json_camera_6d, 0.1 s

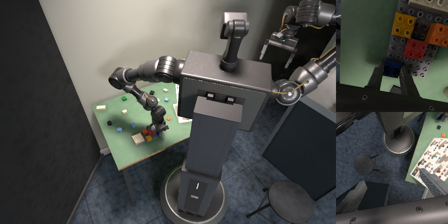R 508 -244 1070, -13 77 62, -84 -42 35, 110. L -62 142 1533, -1 65 76, -50 -66 56, 30. Base. Camera 2022, 1 -65 -76
{"right": {"position": [0.508, -0.244, 1.070], "rotation": [-0.532, 0.473, -0.702, -0.837, -0.421, 0.350], "gripper": 0.110}, "left": {"position": [-0.062, 0.142, 1.533], "rotation": [-0.868, 0.369, -0.332, -0.496, -0.663, 0.561], "gripper": 0.030}, "base": [0.000, 0.000, 0.000]}

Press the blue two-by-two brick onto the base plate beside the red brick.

{"right": {"position": [0.507, -0.245, 1.070], "rotation": [-0.532, 0.473, -0.702, -0.837, -0.421, 0.350], "gripper": 0.110}, "left": {"position": [-0.062, 0.144, 1.534], "rotation": [-0.868, 0.368, -0.332, -0.496, -0.663, 0.561], "gripper": 0.047}, "base": [0.000, 0.000, 0.000]}
